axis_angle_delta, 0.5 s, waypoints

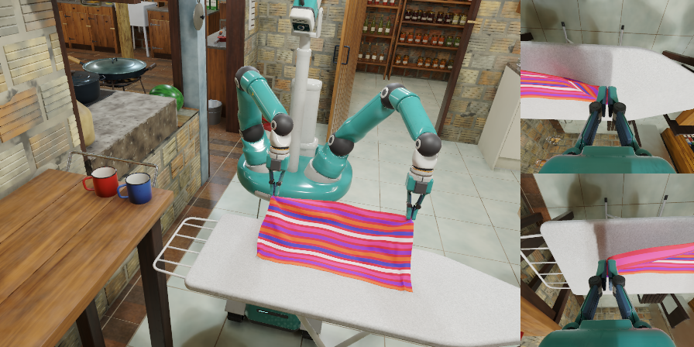R 494 3 1030, 16 -1 -99, 0 100 -1, 2. L 494 451 1032, 16 0 -99, 0 100 0, 2. Camera 1598 198 1737, -85 -19 -50, -24 97 5

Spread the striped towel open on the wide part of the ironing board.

right position: -2.5 0.6 11.5; rotation: -0.02 -1.00 0.00 13.8; gripper: 0.0
left position: -2.5 0.9 11.3; rotation: 0.01 -1.00 0.00 14.1; gripper: 0.0
